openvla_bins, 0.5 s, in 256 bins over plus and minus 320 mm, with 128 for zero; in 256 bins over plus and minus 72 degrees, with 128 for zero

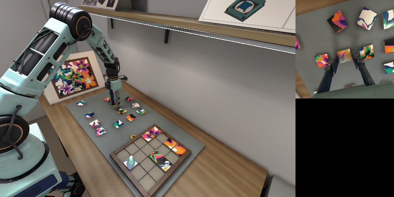R -221 28 943, -6 83 56, 72 43 -55, 48. Base. Camera 598, 6 -83 -56

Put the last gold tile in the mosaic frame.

130 122 122 128 128 128 74 128 128 128
